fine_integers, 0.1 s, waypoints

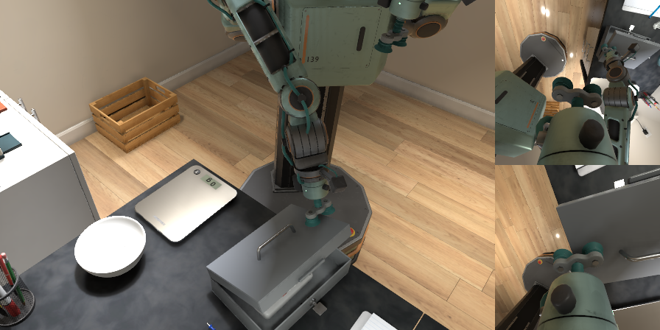R 592 -108 119, 25 20 -95, 64 -77 1, 0. L 462 8 441, -1 -12 -99, 62 -78 8, 40. Camera 1146 -286 794, -73 3 -68, 5 100 0
59205,-10751,11867,-28172,-10229,-4737,0,46151,769,44095,28626,10017,-810,4000

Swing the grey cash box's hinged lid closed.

60047,-10071,10657,-28892,-10630,-2286,0,46120,766,44095,28622,10016,-814,4000
